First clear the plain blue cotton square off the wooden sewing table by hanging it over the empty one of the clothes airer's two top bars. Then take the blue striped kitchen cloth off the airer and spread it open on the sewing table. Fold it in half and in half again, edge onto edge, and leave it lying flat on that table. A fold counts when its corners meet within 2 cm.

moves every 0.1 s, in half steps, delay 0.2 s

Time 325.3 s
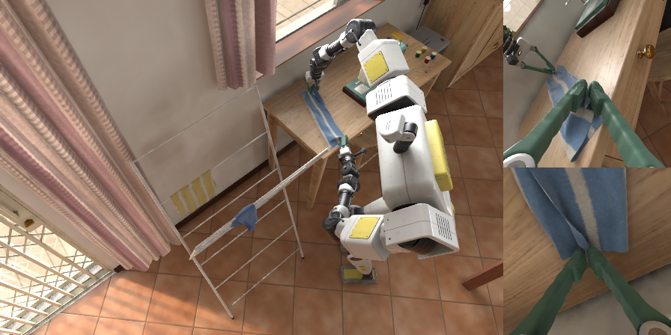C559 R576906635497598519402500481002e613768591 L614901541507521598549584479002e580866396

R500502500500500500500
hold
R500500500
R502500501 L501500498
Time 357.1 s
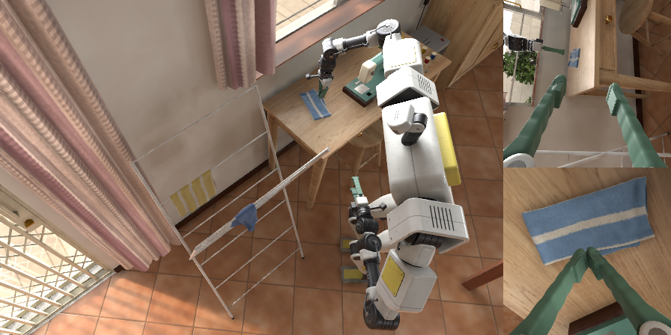C559 R587891607500600500476500597000e650779598 L610880457500528596509596472062e607858305

R511512479
R521524454
R531534439
R532538435
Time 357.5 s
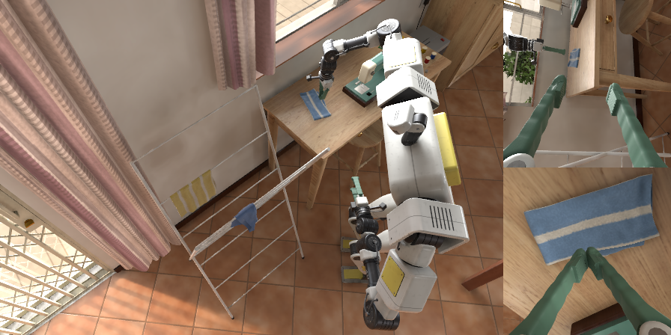C559 R589893602500600500476500597000e651778598 L610880457500528596509596472062e607858305

R526540448
R515538465
R508538479
R506538487
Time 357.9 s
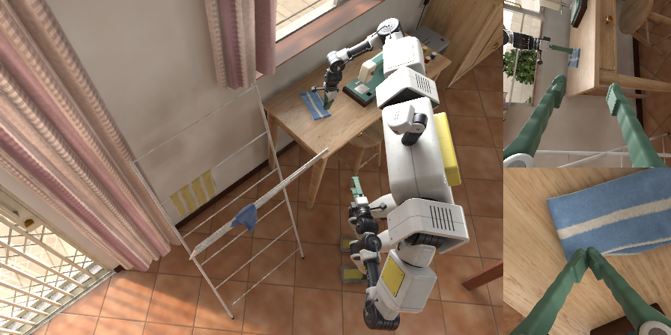C559 R595902591500600500476500597000e652778598 L610880457500528596509596472062e607858305

R501524494
R499506497
R501500494
R502500489
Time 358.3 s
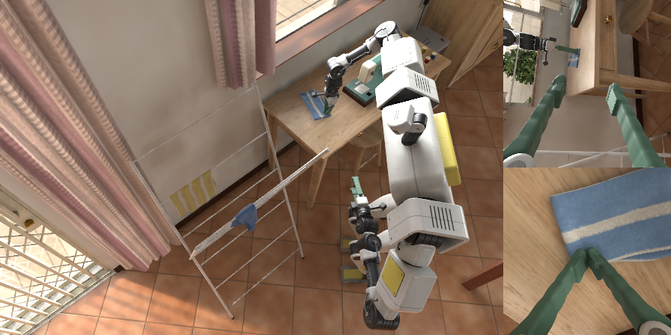C559 R595907589500600500476500597000e650781598 L610880457500528596509596472062e607858305

R503500488
R503500488
R503500492
hold
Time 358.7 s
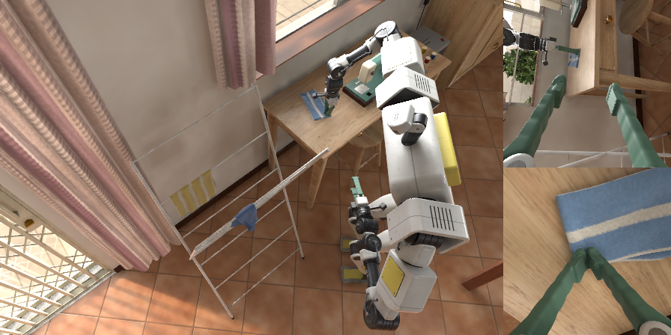C559 R596907587500600500476500597000e651781598 L610880457500528596509596472062e607858305

hold
R500500496
R503500492
R503500492
R503500492
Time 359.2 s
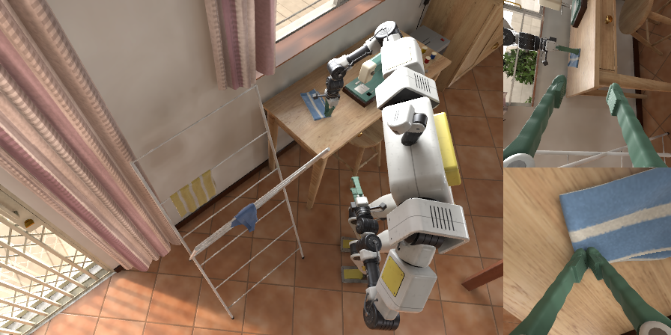C559 R596907586500600500476500597000e651781598 L610880457500528596509596472062e607858305

R501500494
hold
hold
R501502494
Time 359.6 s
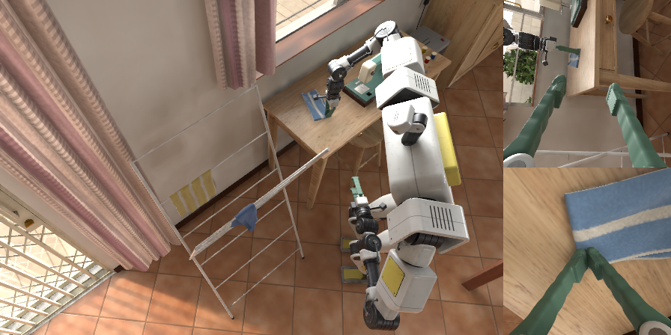C559 R596907584500600500476500597000e651781598 L610880457500528596509596472062e607858305

R502502489
R503500488
R502496489
R500474496
